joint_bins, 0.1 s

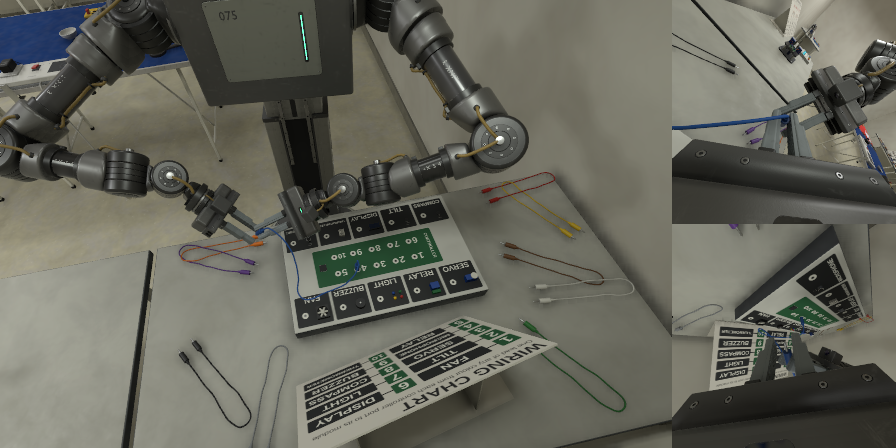R joints 65 49 -96 132 -24 -29 75, 410 -84 169, 30 70 -64, -92 39 -1, 22. L joints 65 32 -110 118 9 -16 -88, 418 -56 189, 21 -93 -30, -78 -35 53, 11. Torso joints 795. Base. Camera 862 130 831, -57 -2 -82, 5 100 -6

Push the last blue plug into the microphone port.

128 129 128 129 128 128 128 51 128 128 128 128 128 128 128 1 128 128 128 128
